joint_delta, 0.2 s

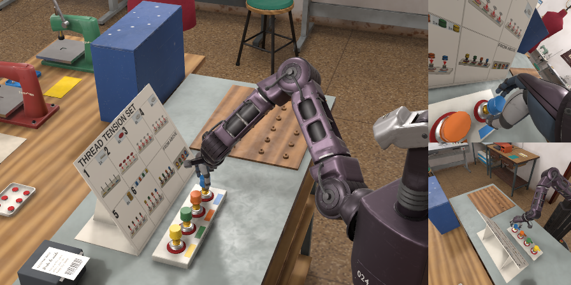R joints 30 130 -73 115 68 -57 119, 153 -602 84, 0 0 -100, -31 -95 0, 46, tips 13 10 104, 20 68 106, 5 68 105, -8 34 54, -18 32 48. Torso joints 606. Base. Camera 860 538 1127, -45 -69 -57, -83 56 -2

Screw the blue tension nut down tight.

R541551408517391718312499t500501500i500500500m500500500r500500501l501500500 B500500500
